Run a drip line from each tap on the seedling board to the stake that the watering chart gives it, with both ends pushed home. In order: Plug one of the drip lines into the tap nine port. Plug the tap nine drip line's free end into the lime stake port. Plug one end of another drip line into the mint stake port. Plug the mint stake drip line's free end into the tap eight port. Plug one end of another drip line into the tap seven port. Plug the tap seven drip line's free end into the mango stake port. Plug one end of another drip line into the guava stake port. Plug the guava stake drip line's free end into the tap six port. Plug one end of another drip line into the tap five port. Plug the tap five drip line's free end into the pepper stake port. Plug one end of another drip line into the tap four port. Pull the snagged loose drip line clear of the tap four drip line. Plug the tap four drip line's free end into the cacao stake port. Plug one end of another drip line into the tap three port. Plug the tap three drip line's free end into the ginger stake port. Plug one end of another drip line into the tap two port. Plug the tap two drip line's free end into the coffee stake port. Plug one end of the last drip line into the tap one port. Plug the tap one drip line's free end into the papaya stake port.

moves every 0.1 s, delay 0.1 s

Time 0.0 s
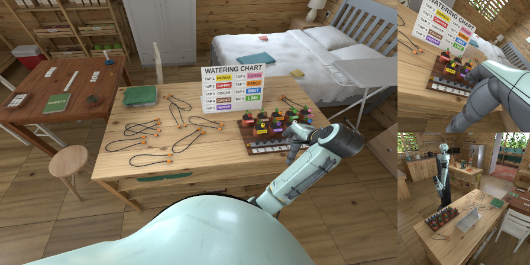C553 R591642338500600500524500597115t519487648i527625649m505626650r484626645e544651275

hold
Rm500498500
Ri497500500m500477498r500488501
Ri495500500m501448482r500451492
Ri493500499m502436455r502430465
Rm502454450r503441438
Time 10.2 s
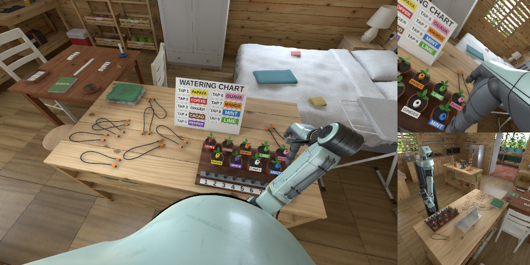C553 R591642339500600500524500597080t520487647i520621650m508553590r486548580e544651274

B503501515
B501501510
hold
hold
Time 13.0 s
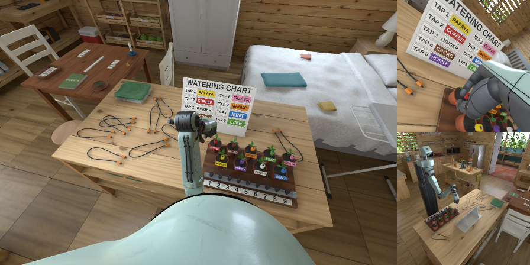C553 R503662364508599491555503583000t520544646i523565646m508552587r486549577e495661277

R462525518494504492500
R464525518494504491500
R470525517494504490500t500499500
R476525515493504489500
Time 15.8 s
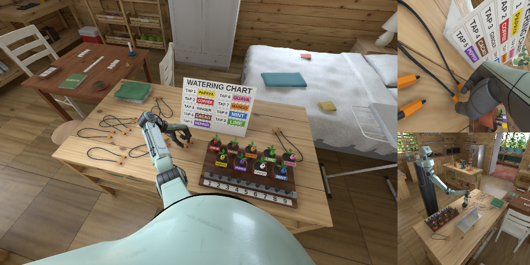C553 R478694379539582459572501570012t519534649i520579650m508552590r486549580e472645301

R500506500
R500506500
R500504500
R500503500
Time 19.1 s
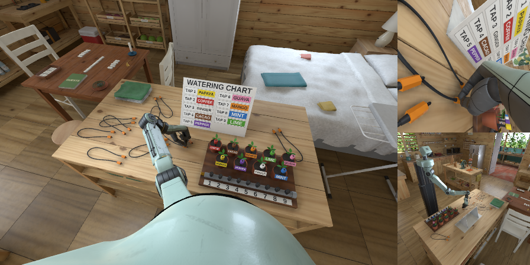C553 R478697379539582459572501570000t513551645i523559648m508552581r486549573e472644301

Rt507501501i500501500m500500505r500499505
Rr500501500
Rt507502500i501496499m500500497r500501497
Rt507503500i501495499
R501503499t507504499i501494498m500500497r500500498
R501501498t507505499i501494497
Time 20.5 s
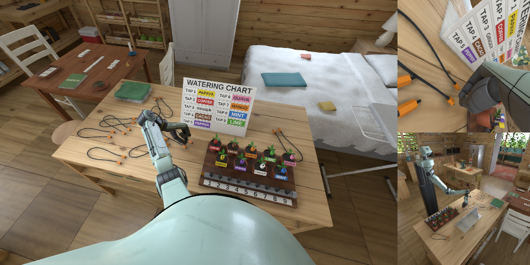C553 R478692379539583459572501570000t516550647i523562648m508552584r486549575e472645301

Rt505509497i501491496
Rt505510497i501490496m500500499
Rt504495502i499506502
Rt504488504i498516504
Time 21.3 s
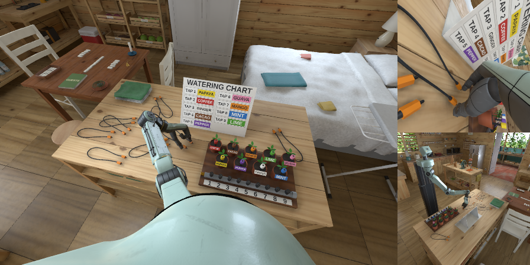C553 R478693379539582459572501570041t519515653i519599653m508552586r486549576e472645300

Rt501479496i501520496m500501503
hold
Rt500496499
hold
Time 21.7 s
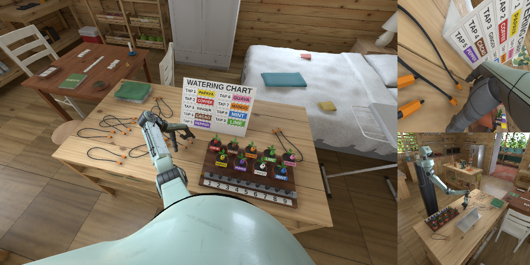C553 R478693379539582459572501570081t520488648i520624649m508553590r486548580e472645300

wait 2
Rt500508501i500492501
Rt500511501i500489501
Rt500512501i500487501
Rt500511500i500490500
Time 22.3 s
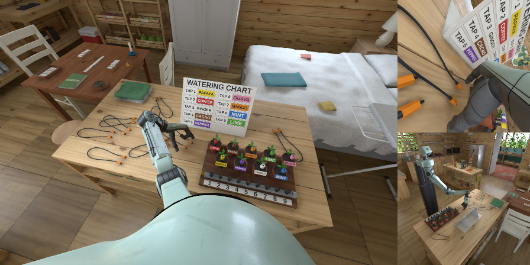C553 R478693379539582459572501570068t520496649i520615650m508553590r486548580e472645300

Rt500511500i500490500
Rt500510499i500490496
Rt500510494i500489491
Rt501511487i501490486
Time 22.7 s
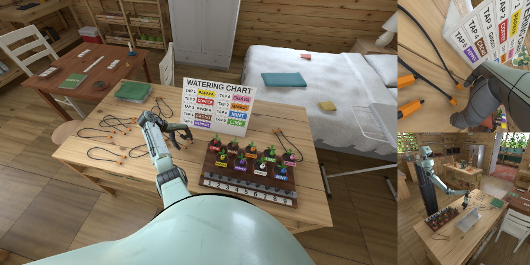C553 R478693379539582459572501570047t520510648i520600647m508553590r486548580e472645300

Rt502510483i502491485
Ri502491490
Rt501506492i502491495
Rt500507497i501491499
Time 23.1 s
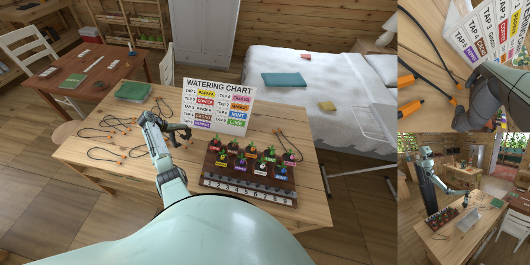C553 R478693379539582459572501570029t522522631i522587631m508553590r486548580e472645300

Rt500510498i500495500
Ri500497500
Rt500499500i500496499m500500499
Rt501504498i502489496m500500497r500501497
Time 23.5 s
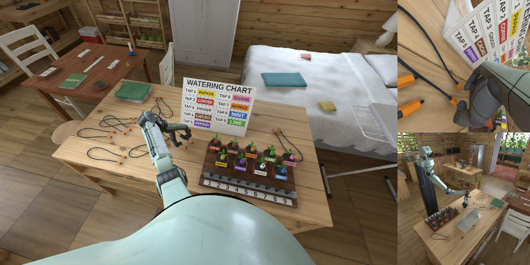C553 R478693379539582459572501570016t522532629i523580630m508553590r486548580e472645300

Rt500499500i500500501m499500500r500501500
Rt500503500i499503501m500500501r500500501
hold
hold
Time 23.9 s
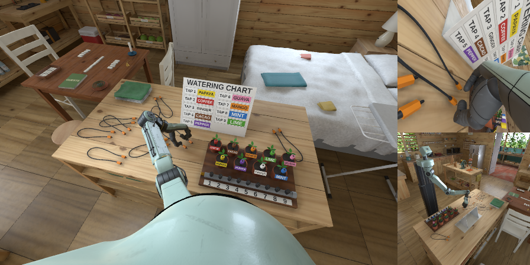C553 R478693379539582459572501570014t522532628i523578630m508553589r486549580e472645300

R499499499500499498500
R498497497500497496500
R496495495500496494500
R495493495500495493500
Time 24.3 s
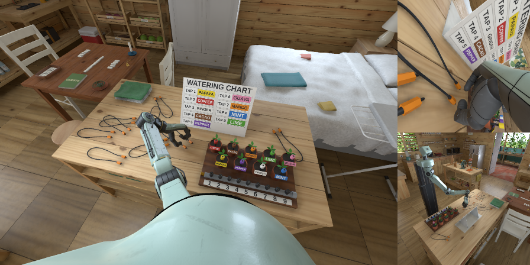C553 R478692378543581460570498572013t522533628i523579630m508553589r486548580e472645300

R496494496500495494500
R497496497500496495500
hold
hold
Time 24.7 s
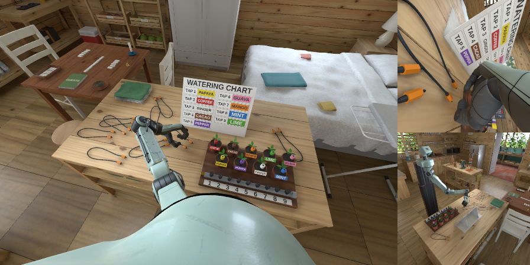C553 R476689377553577463564492576013t522533628i523579630m508553589r486548580e470646297

hold
Rt500499502i499502503
Rt501492510i498511512
Rt501479519i496527519
Rt501463517i497536514
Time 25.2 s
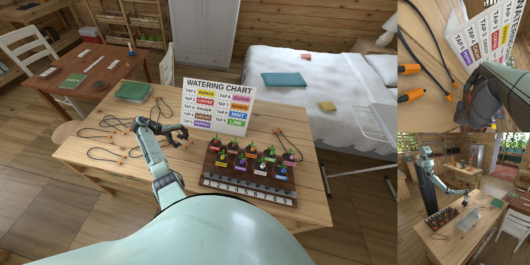C553 R476689377553577463564492576022t523528635i521587640m508553589r486548580e470646297

Rt500465508i500529505
Rt497477501
Ri501507499
Rt497496499
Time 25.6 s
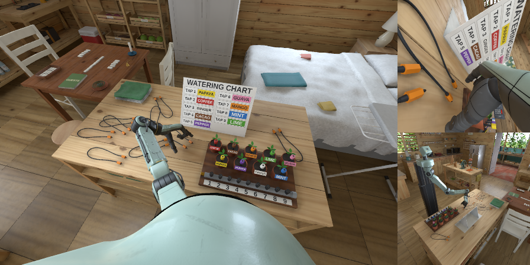C553 R476689377553577463564492576079t522489648i520622649m508553589r486548580e470646297

hold
hold
Rt500507501i500497501
Rt500511501i499494501
Rt500513501i499491501
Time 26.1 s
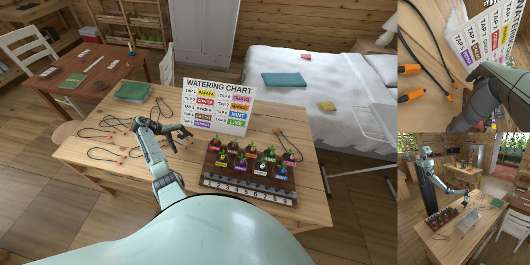C553 R476689377553577463564492576077t520491648i520623649m508553589r486548580e470646297

Rt500511500i500490500
Rt500511500i500490500
Rt500511500i500490500
Rt500511500i500490500
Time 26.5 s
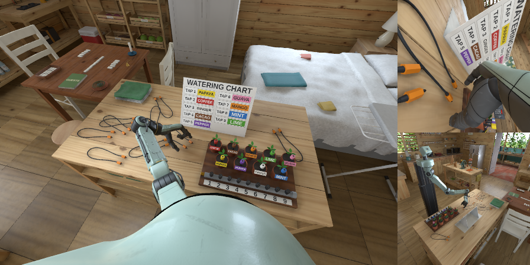C553 R476689377553577463564492576055t520506649i520610650m508553589r486548580e470646297

Rt500511500i500490500
Rt500510500i500490500
Rt500509500i500489500
Rt500509500i500489500
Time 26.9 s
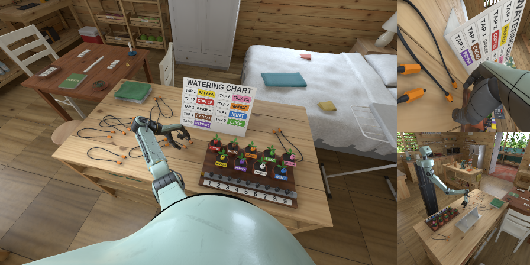C553 R476689377553577463564492576036t520520649i519596650m508553589r486548580e470646297

Rt500509500i500489500
Rt500509500i501489500
Rt500507498i501491498m500500499r500500499
Rt500498500i500499500m499500500
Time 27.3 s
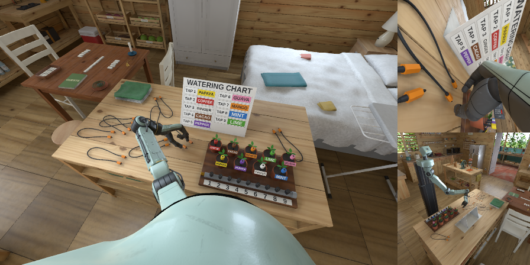C553 R476689377553577463564492576018t520530649i520583650m508553589r486548580e470646297

Rt500499500i500500501
Rt500506499i500495499
Rt502524493i503477493m500500497r500500497
Rt500500501i499500500m501500500r500500501
Rt500503500i500497500m501500500r501500500
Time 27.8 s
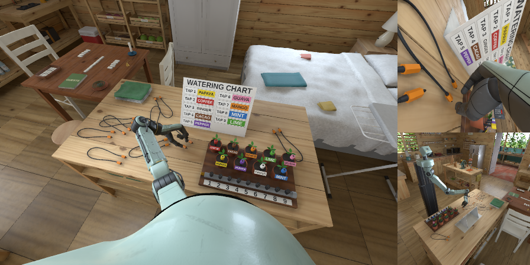C553 R476689377553577463564492576004t520539646i521573648m507553589r486548579e470646297

Rt499488504i498512504m500500502r500500502
hold
hold
hold
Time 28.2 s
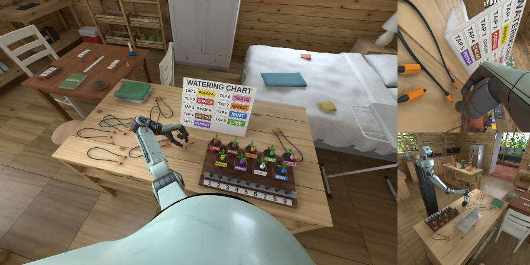C553 R476689377553577463564492576011t520535649i521578650m508553589r487548580e470646297

hold
R500501500
R500504500
R500506500501500499500
R500506500
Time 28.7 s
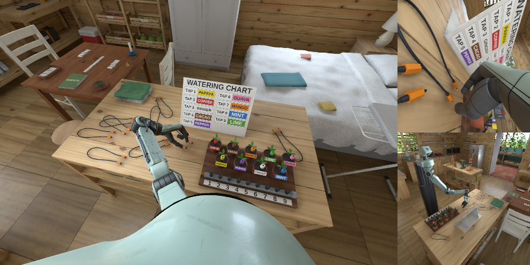C553 R476690377553577463564492576014t519532649i520579650m508553590r486548580e470646297

R500506500500501500500
R500505500
R500505500
R500506499
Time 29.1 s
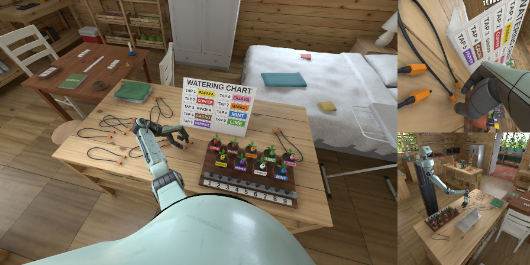C553 R476693377553576463565491575014t519532649i520579650m508553590r486548580e469646297

R500506499
R501506500
R501505500
R500505501
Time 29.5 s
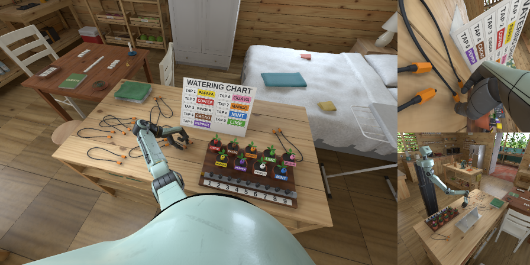C553 R476695377553576463565491575014t519532649i520579650m508553590r486548580e470646297

R500504501
R500503500
R500503500
hold
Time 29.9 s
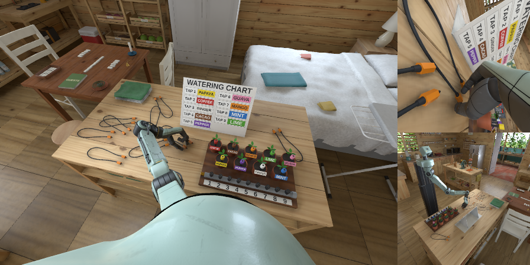C553 R477697377553577463565491575014t519532649i520579650m508553590r486548580e469646297

R501502500
hold
R500500500t502499500
hold
Rt502499499
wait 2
Rt502500500
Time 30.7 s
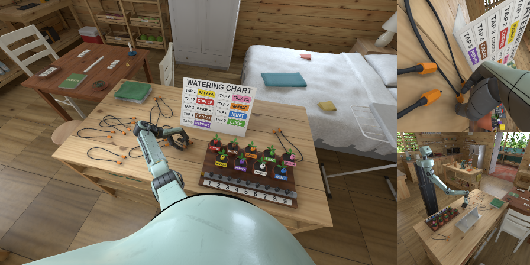C553 R476698377553577463565491575015t519532648i520579650m508553590r486548580e469646298

Ri500497500
Rt501503501i501494500
Ri501494500
Rt500504501i500494500
Rt500505500i500494500
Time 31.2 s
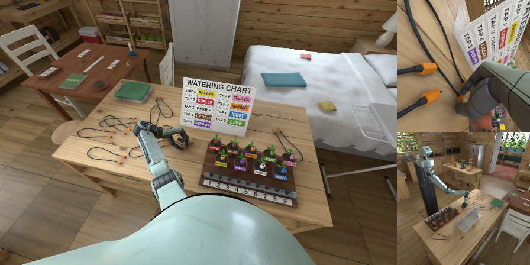C553 R476697377553577463565491575010t519534649i521574650m508553589r486548580e469646298

Rt501506500i501494500
Rt501507500i501493500
Rt501506500i501494500
Rt501504498i501495498
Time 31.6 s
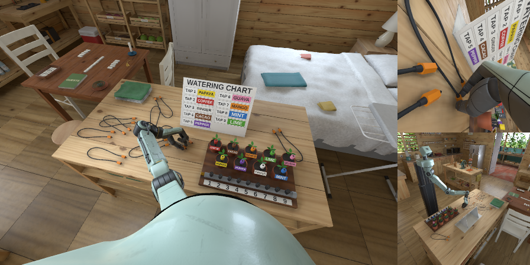C553 R476697377553577463565491575002t519539650i522568651m508553589r486548580e469646298

Rt501508497i501490496m500500497r500500497
Rt502513495i502486494m500500496r500500496
Ri502488495
Rt502513497i502488496m500500496r500500497
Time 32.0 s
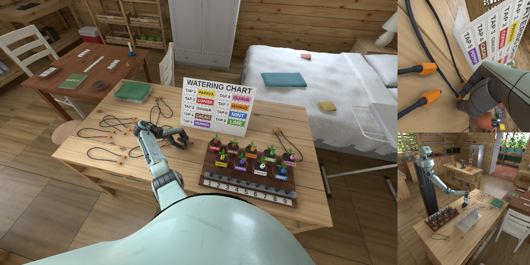C553 R476697377553577463565491575000t518541648i522565650m508553586r486548577e469646298

Rt503511497m500500496r500500497
Rm500500496r500500497
Rm500500496r500501497
Rt503508498m500500496r500501497
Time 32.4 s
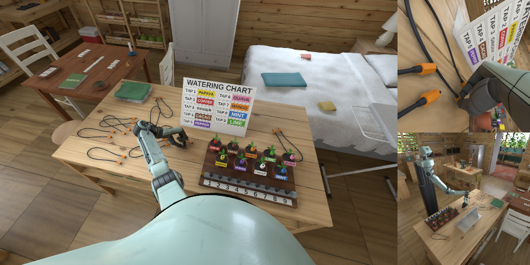C553 R476697377553577463565491575000t518546647i523561649m508553582r487548573e469646298

hold
Rt504504499i501496498m500501497r500501497
R501502499t503504499i501495498
hold
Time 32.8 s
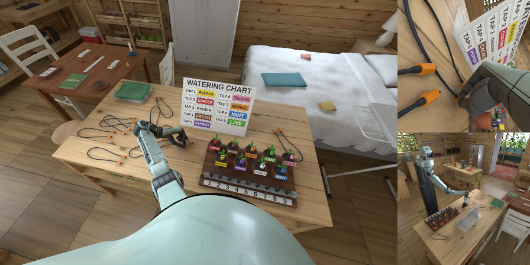C553 R476697377553577463565491575000t518548646i523560648m508553577r486550569e469646298

Rt503506499i501493498r500501500
Rt503507498i501492497r500501499
hold
Rt503507498i502492497m500500499
hold
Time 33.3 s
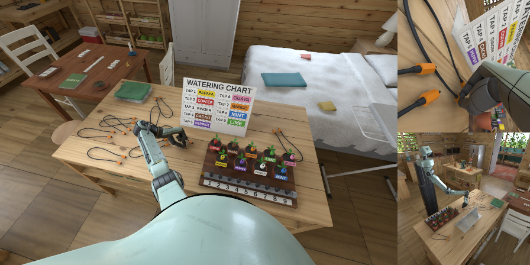C553 R476697377553577463565491575000t518548647i523560649m508554577r486551568e469646298

Ri501492497
R501502499
R502498498500499501500
R504493497500499502500
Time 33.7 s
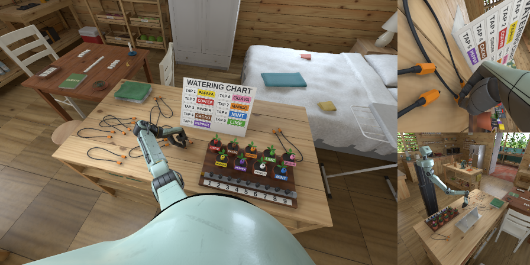C553 R476697377553577463565491575000t518548647i523560649m508554576r486551568e469646298

R506490496501499504500
R508489495501499506500t502505499i501495498
R507491495500499505500t501498502i499504502m500499514r500497512
R505494497500500504500t501500502
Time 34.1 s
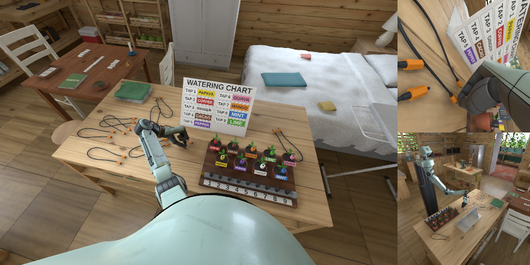C553 R479693375548580465564495576000t518548647i523558648m508554576r486551568e473650293

R499502501500500499500t501502501
Rt501500500i500499500
Rt501504498i501494498m500500499r500500499
Rt502508497i502490497m500500496r500500496
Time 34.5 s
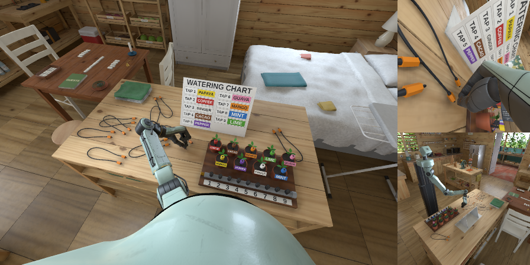C553 R479693375548581465564495577000t519548649i522563650m508553589r486548579e474650293

Rt501509498i501493498
Rm500500496r500500496
Rt501508498i500496499m500500496r500500497
Rt501504499i500499500r500501498
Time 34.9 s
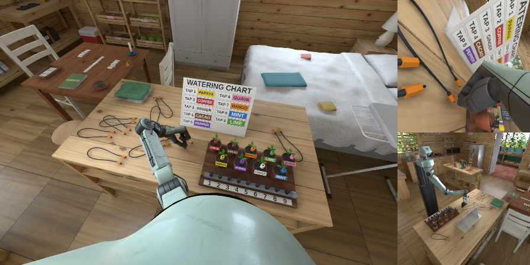C553 R479693375548581465564495577000t519548649i523559649m508553585r486548575e473650293

Rt501500500i499505501
Rt500485503i498521504m500500501r500501500
Rt499467504i496545503m500500504r500500503
Rt501455501i497557498m500500506r500499505
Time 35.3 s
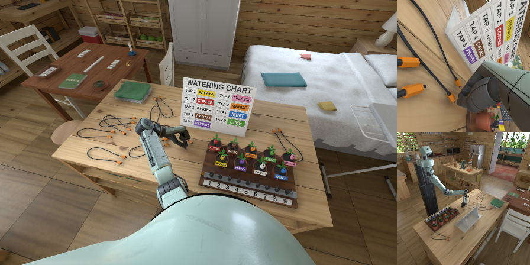C553 R479693375548581465564495577000t519545649i522565651m508553582r486549573e474650293

Rt502462498i499540495m500500506r500499506
Rt501469495m500500503
Ri501512497
hold
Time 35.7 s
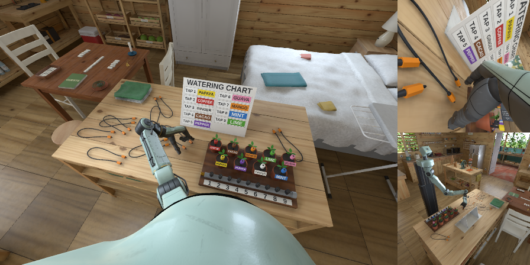C553 R479693375548581465564495577068t520496650i519616651m508553589r487548579e474650293

Ri500507498
hold
hold
Rt500506501i500497501
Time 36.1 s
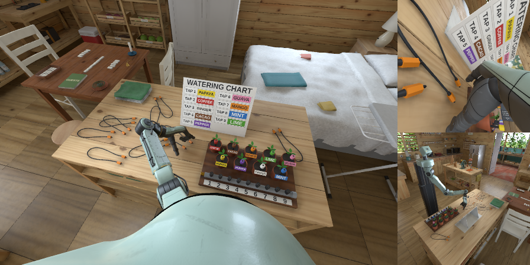C553 R479693375548581465564495577082t519487648i520625648m508553589r486548580e474650293

Rt500510501i500494501
Rt500512501i500491501
Rt500511500i500490500
Rt500510500i500490500
Rt500510500i500490500
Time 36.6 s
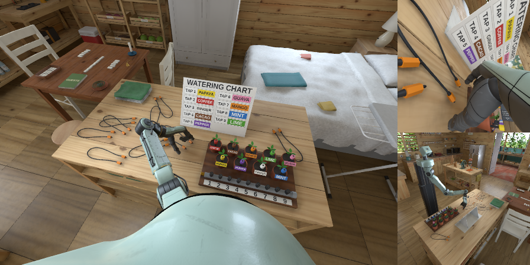C553 R479693375548581465564495577064t520500649i520614650m508553589r486548580e474650293

Rt500509496i500490499
Rt501511489i500490493
Rt501510484i500490488
Ri502491484
